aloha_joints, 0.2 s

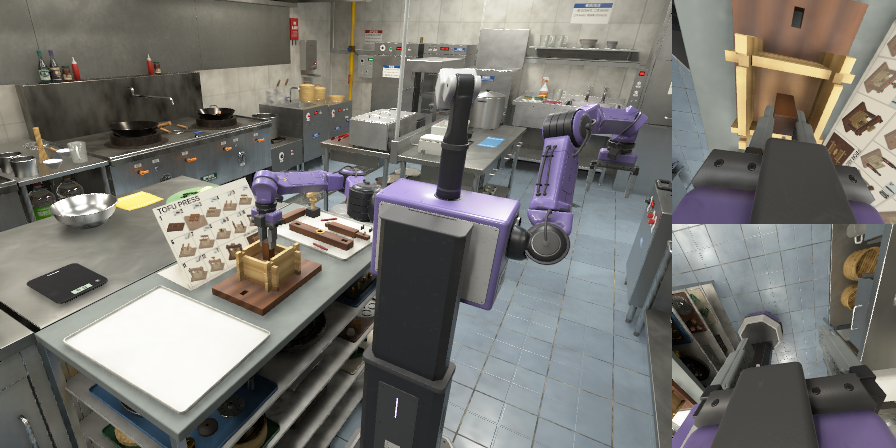R joints 153 -7 -29 76 49 -100 5, 528 -363 378, 0 0 -100, 0 -100 0, 94. L joints 82 31 -90 128 134 -121 61, -2 567 156, 0 0 -100, 1 100 0, 29. Torso joints 757. Base. Camera -963 -268 805, 78 46 -42, 52 -86 2
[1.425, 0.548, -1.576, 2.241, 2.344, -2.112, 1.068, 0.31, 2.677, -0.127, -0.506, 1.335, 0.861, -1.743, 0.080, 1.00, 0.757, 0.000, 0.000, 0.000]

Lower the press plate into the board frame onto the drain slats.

[1.418, 0.539, -1.546, 2.245, 2.351, -2.085, 1.057, 0.00, 2.676, -0.126, -0.506, 1.335, 0.861, -1.743, 0.080, 1.00, 0.757, 0.000, 0.000, 0.000]
